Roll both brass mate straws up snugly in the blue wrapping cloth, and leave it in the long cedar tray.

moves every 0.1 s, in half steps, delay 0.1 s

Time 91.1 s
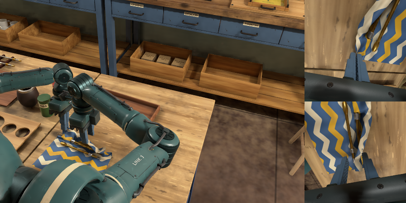C539 R453682422503600501532498595030e509638378 L425698452492598483465481408001e364637427

hold
hold
hold
hold
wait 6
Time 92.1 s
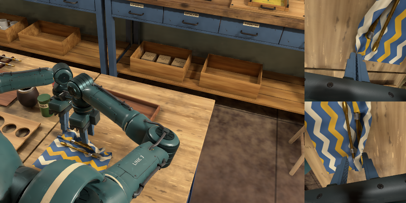C539 R453682422503600501532498595030e509638378 L425698452492598483465481408001e364637427

R494504501500500500503
R490508505500502500500
R486510508502504501496
R486512508501504503493
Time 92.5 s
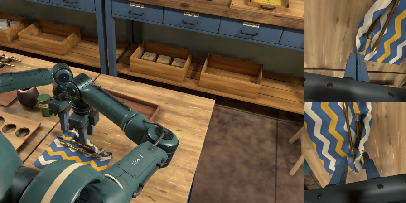C539 R452683423503600501532498595033e508639378 L425698452492598483465481408001e364637427

R484514506
R486514508502504501500
R486516508502504501500
R489520507501504503497
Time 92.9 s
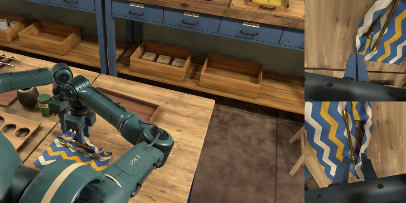C539 R449686424502600501535498594026e506640379 L425698452492598483465481408001e364637427

R490522508501504503500
R493522507501504503500
R493520507502506501500
R494520506502506501496
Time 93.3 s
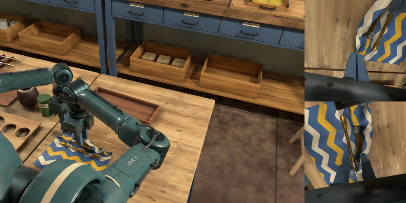C539 R446690426500600502538498593023e504642379 L425698452492598483465481408001e364637427

R496518507501504503500
R499516509501504503500
R499512509501504503500
R500510507502504501500
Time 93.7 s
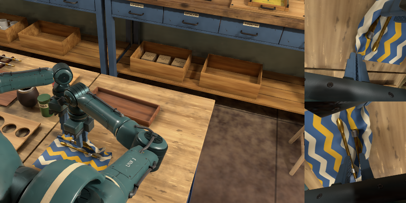C539 R445694428499600502541499591019e502644379 L425698452492598483465481408001e364637427

R502508508502504501500
R500506507502504501497
R500504507501502503500
R501502506501502503500
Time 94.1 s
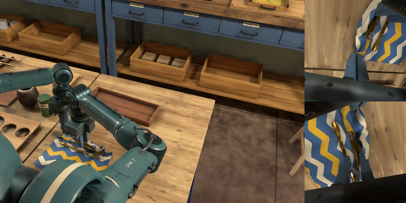C539 R445696429498600503544498590019e502645379 L425698452492598483465481408001e364637427

hold
hold
hold
hold
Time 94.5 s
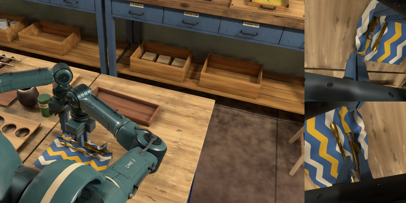C539 R445696430497600504545498589016e502645379 L425698452492598483465481408001e364637427

hold
hold
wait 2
R500502500
R500506500
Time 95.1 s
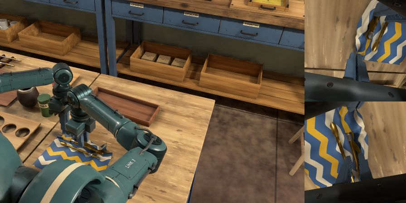C539 R445696430497600504545498589016e502645379 L425698452492598483465481408001e364637427

R498508499
R498508499
R500506500
R499506502
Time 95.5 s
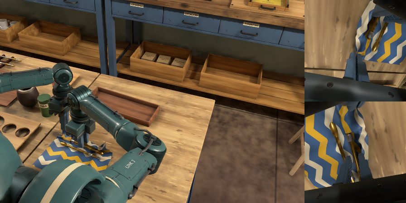C539 R445697430497600504545498589016e502646379 L425698452492598483465481408001e364637427

R499508502
R497508501
R500508500
R500508500
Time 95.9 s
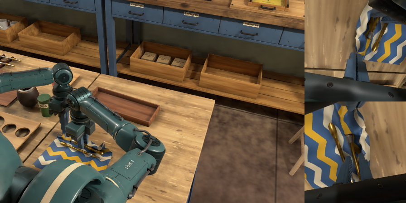C539 R445699430496600504545498589016e501647379 L425698452492598483465481408001e364637427

R500506500
hold
hold
hold
R500500500500500500495
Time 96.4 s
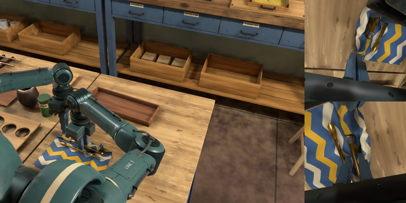C539 R445700430497600504545498589016e501647378 L425698452492598483465481408001e364637427

hold
hold
R500500500500500500497
hold
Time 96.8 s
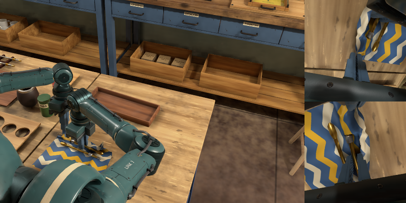C539 R445700430497600504545498589008e501647378 L425698452492598483465481408001e364637427

R500500500500500500497
hold
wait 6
R504498498
R505496496
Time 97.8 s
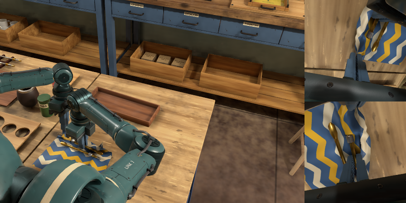C539 R445700430497600504545498589006e501647378 L425698452492598483465481408001e364637427

R507494497
R504494498
R505496496
R508498495
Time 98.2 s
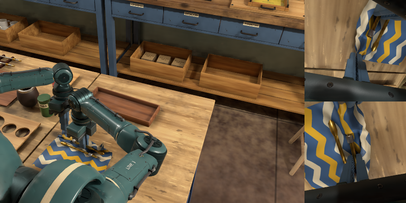C539 R446699429497600504545498589006e502647378 L425698452492598483465481408001e364637427

R508500495
R507500497
R507500497
R507498497
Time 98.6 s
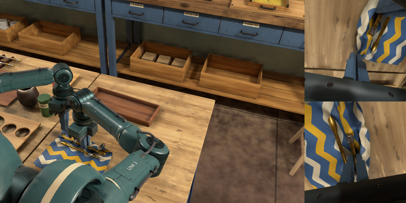C539 R447699429497600504545498589006e504647377 L425698452492598483465481408001e364637427

R508500495
R508500495
R508500495
R508500495
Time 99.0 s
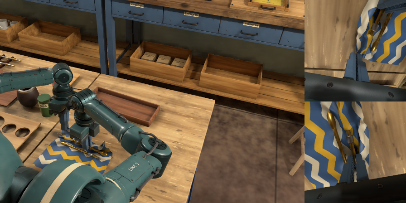C539 R449699428497600504545498589006e505647376 L425698452493598483465481408001e364637427

R509500496
R509500496
R507500497
R507500497
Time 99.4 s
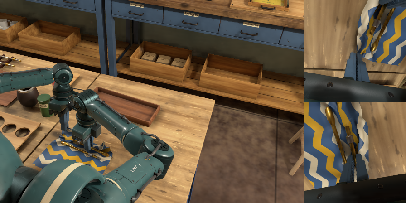C539 R451699427497600504545498589006e507647375 L425698452493598483465481408001e364637427

R508500495
R508500495e511492498
R508500495
R508500495
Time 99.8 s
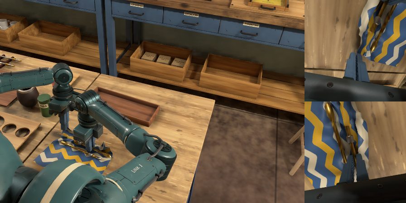C539 R452699426496600504545498589006e508647375 L425698452493598482465481408001e364637427

R508500495
R509500496
R510500495
R510500495
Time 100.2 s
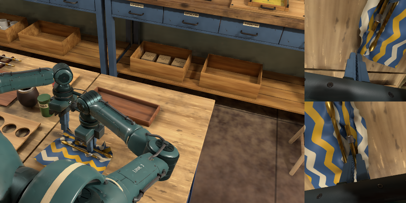C539 R453698426496600504545498589006e510646374 L425698452493598482465481408001e364637427

R510500495
R508500495
hold
hold
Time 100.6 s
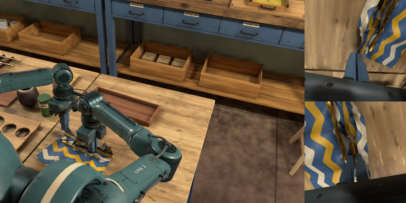C539 R455698425496600504545498589006e511646373 L426698452493598482465481408001e364637427

hold
hold
hold
hold
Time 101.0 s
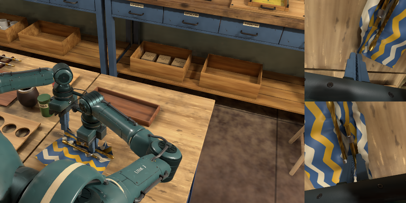C539 R455698425496600504545498589006e511646373 L425698452493598482465481408001e364637427

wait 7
R503500499
R504500498
R504500498
R505500496
R507502497
hold
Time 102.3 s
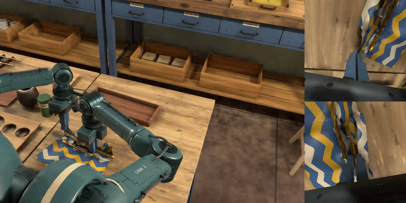C539 R455698424496600504545498589006e512646373 L425698452493598482465481408001e364637427

R506500499
R507500497
hold
R505500496
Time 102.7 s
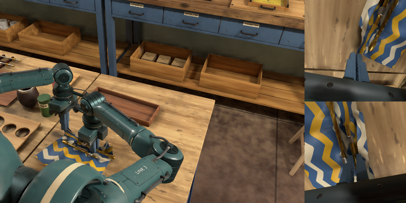C539 R456698424496600504545498589006e512646372 L425698452493598482465481408001e364637427

R505500496
hold
R505502496
R505502496
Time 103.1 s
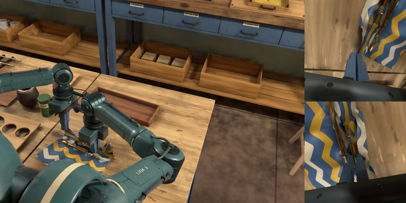C539 R456698424496600504545498589006e513646372 L426698452493598482465481408001e364637427

R507500497
R507500497
R508502495
R508502495
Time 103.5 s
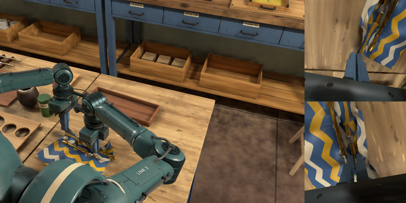C539 R457698424496600504545498589006e513646372 L426698452493598482465481408001e364637427

R508502495
hold
R505502496
hold
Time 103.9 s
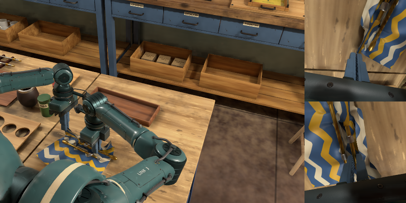C539 R458698423496600504545498589006e514646371 L426698452493598482465481408001e364637427

hold
hold
hold
hold
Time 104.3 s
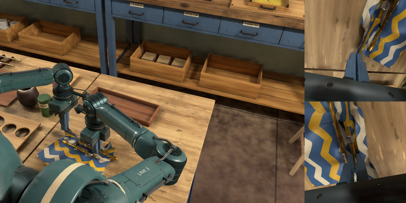C539 R458698423496600504545498589006e514646371 L425698452493598482465481408001e364637427

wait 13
R504502498
R506502499
R506502499
R507500497
R507500497
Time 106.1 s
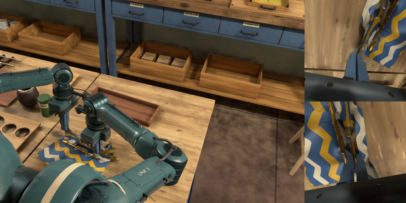C539 R459698423496600504545498589006e514646371 L425698452493598482465481408001e364637427

R507502497
R505502496
R506502494
R506500494
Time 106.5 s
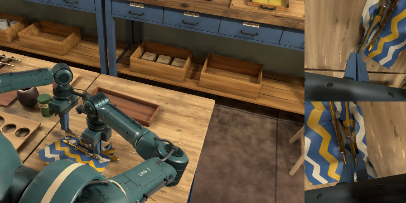C539 R459698423496600504545498589006e515646370 L426698452493598482465481408001e364637427

R508502495
R508502495
R508502495
R509502494
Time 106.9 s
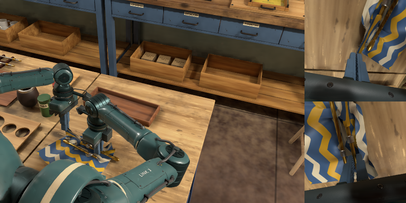C539 R460698422496600504545498589006e516646370 L426698452493598482465481408001e364637427

R509502494
R508502495
R508502495
R508502495
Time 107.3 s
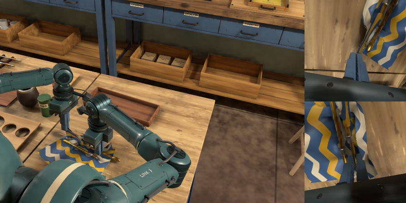C539 R460698422496600504545498589006e516646369 L426698452493598482465481408001e364637427

R509502496
hold
R504500498
R504500498
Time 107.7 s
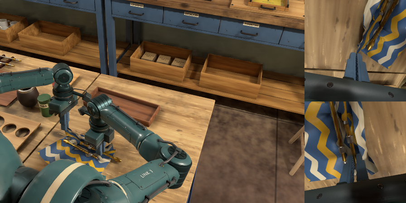C539 R462698421496600504545498589006e517646369 L425698452493598483465481408001e364637427

R504498498
hold
R503498499
R503500499
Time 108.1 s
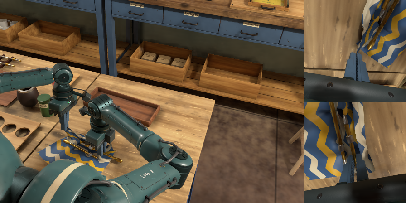C539 R462698421497600504545498589006e517646368 L425698452492598483465481408001e364637427

R504500498
R502500497
hold
hold
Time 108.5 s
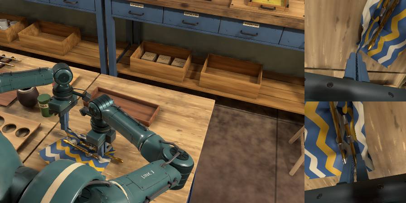C539 R463698420497600504545498589006e518646368 L425698452492598483465481408001e364637427

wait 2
R500496500
R503490499
R503488499
R500488500
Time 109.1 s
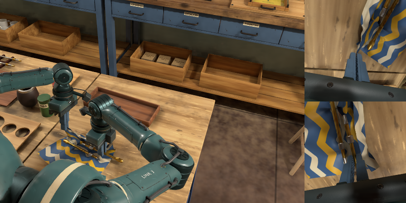C539 R463697420497600504545498589006e518646368 L425698452492598483465481408001e364637427

R499488502
R499488502
R500488500
R500488500
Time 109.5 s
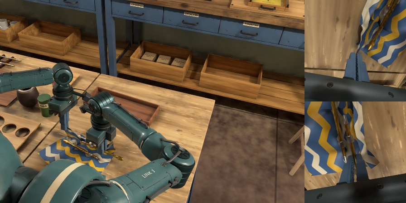C539 R463695420497600503545498589006e518645368 L425698452492598483465481408001e364637427

hold
hold
hold
R501492498
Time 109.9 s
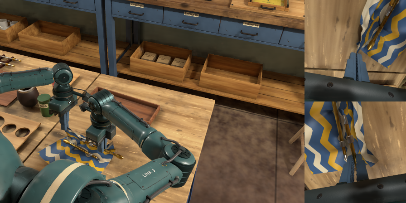C539 R463693420497600504545498589006e519644368 L425698452492598483465481408001e364637427

R501484498499496497500
R503478499
R502476497499494497500
R505472496499494497500
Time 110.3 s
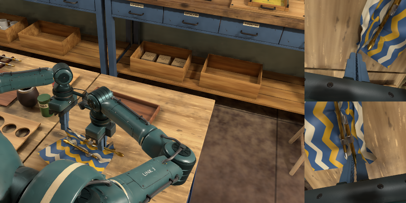C539 R464690420498600503543498590006e519643369 L425698452492598483465481408001e364637427

R505470496498494496500
R508468495498494496500
R509468494498494499500
R511468493499494497500
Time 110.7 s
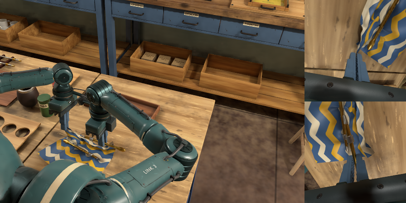C539 R465684419500600502538498592006e520640370 L425698452492598483465481408001e364637427

R511470493498494496500
R510472492498494496500
R510476492499494497500
R510480492499494497500
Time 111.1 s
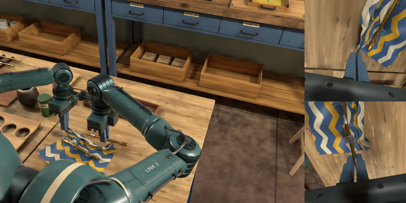C539 R468678417502600501534498594006e521637370 L425698452492598483465481408001e364637427

R509482494498496499500
hold
hold
hold
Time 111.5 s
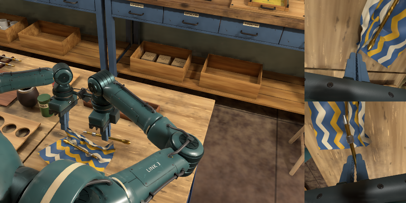C539 R469675416503600501532498595006e522635369 L425698452492598483465481408001e364637427

R515502495
R529504488
R538506481
R539508480501500503500
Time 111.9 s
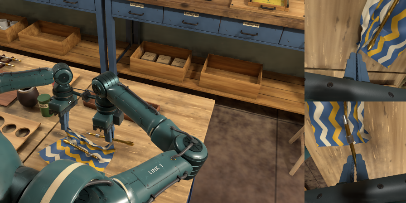C539 R473675415503600501532498595006e525635367 L425698452493598483465481408001e364637427

R542510479
R543512480
R543512480
R543514480502500501500
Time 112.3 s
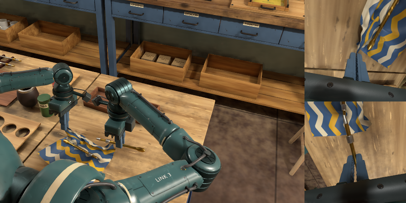C539 R482677411502600501532498595006e531636360 L425698452493598483465481408001e364637427

R542518479501500503500e528496459
R539522480501500503500
R535522482
R534524484501500503500
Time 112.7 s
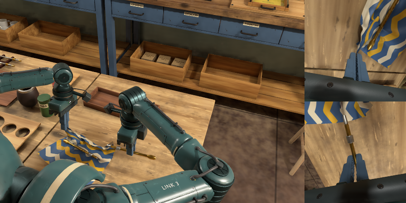C539 R490681406500600502532498595006e536636352 L425698452493598483465481408001e364637427

R533526485
R529528488
R523528491502500501500
R517528492
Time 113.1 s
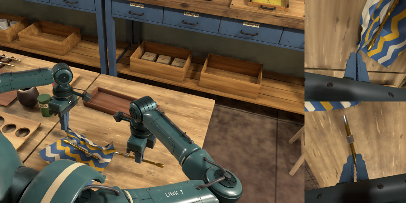C539 R497687403499600502532498595006e539637345 L425698452492598483465481408001e364637427

R514530492501500503500
R510530495
R507530497
R504528498
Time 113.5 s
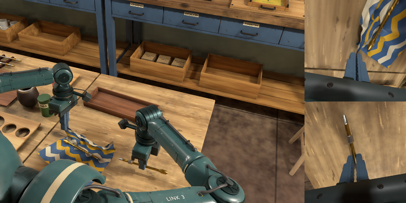C539 R499693402497600503532498595006e540638341 L425698452492598483465481408001e364637427

R501524498502500501500
R501518498
R501512498
hold
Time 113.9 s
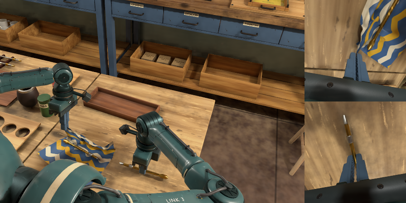C539 R500698402497600503532498595006e540640340 L425698452492598483465481408001e364637427

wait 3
R499502502
R499504502
R500506500
R500506500
